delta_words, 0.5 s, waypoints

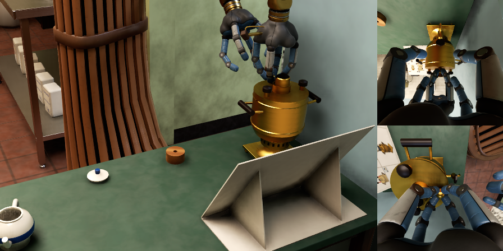R 275 643 1498, 0 100 0, 36 0 93, 14, tips 0 -16 178, 17 0 178, 0 18 178, -17 0 178. L 221 640 1619, 29 68 -67, 45 53 72, 95, tips 0 57 179, 57 0 178, 0 -57 179, -57 0 179. Base. Camera 908, 1 48 88, 100 -3 0

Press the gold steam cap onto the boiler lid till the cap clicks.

R down 7 tipaway 0 close 14t500523485i467500476m500466476r533500476 L right 0t500500500i500500500m500499500r500500500
